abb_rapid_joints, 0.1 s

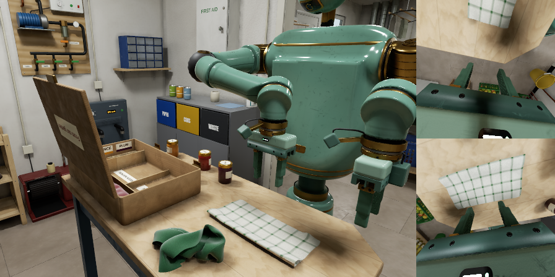R joints 92 3 -101 93 115 -95 120, 389 55 142, 0 0 -100, -1 -100 0, 55. L joints 75 63 -80 119 112 -106 -1, 395 289 152, 0 0 -100, -100 0 0, 55. Torso joints 389. Base. Camera 928 405 438, -65 -70 -30, -73 68 1
T_ROB_R: MoveAbsJ [91.7,2.7,-101.0,92.7,114.6,-94.6,119.5], vmax, fine, tool0;
T_ROB_R: g_MoveTo 54.9;
T_ROB_L: MoveAbsJ [74.9,63.5,-79.9,119.3,111.9,-106.2,-1.3], vmax, fine, tool0;
T_ROB_L: g_MoveTo 54.6;
Set_torso [389.1];
Set_base [0.0,0.0,0.0];

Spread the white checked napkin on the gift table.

T_ROB_R: MoveAbsJ [89.7,2.4,-101.8,91.2,112.5,-93.5,118.3], vmax, fine, tool0;
T_ROB_R: g_MoveTo 57.9;
T_ROB_L: g_MoveTo 55.2;
Set_base [-0.2,0.0,0.0];
